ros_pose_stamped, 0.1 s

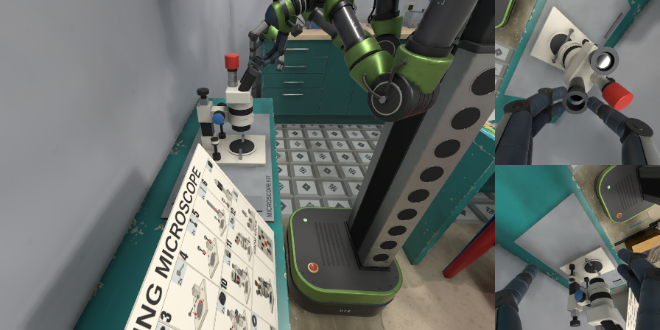R 392 -264 1021, 17 30 -94, -87 49 0, 109, tips 0 -64 146, 12 62 147, -12 63 147. L 408 -33 1105, 51 -2 -86, 75 50 44, 26, tips 0 21 145, 12 -22 146, -12 -23 146. Base. Camera 394 696 1279, 6 -78 -62, -100 -6 -2
right_pose: {position: {x: 0.3917, y: -0.2641, z: 1.0211}, orientation: {x: -0.499, y: 0.849, z: 0.089, w: 0.150}}
right_gripper: {position: 0.1093}
right_thumb: {thumb_x: 0.0000, thumb_y: -0.0637, thumb_z: 0.1456}
right_index: {index_x: 0.0115, index_y: 0.0624, index_z: 0.1471}
right_middle: {middle_x: -0.0115, middle_y: 0.0629, middle_z: 0.1470}
left_pose: {position: {x: 0.4078, y: -0.0332, z: 1.1046}, orientation: {x: 0.486, y: 0.832, z: 0.126, w: 0.233}}
left_gripper: {position: 0.0264}
left_thumb: {thumb_x: 0.0000, thumb_y: 0.0213, thumb_z: 0.1446}
left_index: {index_x: 0.0115, index_y: -0.0219, index_z: 0.1463}
left_middle: {middle_x: -0.0115, middle_y: -0.0226, middle_z: 0.1461}
base: {forward: 0.0000, left: 0.0000, turn_left: 0.000}

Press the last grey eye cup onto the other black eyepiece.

right_pose: {position: {x: 0.3918, y: -0.2641, z: 1.0211}, orientation: {x: -0.499, y: 0.849, z: 0.089, w: 0.150}}
right_gripper: {position: 0.1097}
right_thumb: {thumb_x: 0.0000, thumb_y: -0.0633, thumb_z: 0.1454}
right_index: {index_x: 0.0115, index_y: 0.0623, index_z: 0.1469}
right_middle: {middle_x: -0.0115, middle_y: 0.0626, middle_z: 0.1468}
left_pose: {position: {x: 0.4115, y: -0.0329, z: 1.0970}, orientation: {x: 0.487, y: 0.831, z: 0.121, w: 0.238}}
left_gripper: {position: 0.0116}
left_thumb: {thumb_x: 0.0000, thumb_y: 0.0113, thumb_z: 0.1410}
left_index: {index_x: 0.0115, index_y: -0.0122, index_z: 0.1434}
left_middle: {middle_x: -0.0115, middle_y: -0.0127, middle_z: 0.1431}
base: {forward: 0.0001, left: -0.0002, turn_left: 0.000}
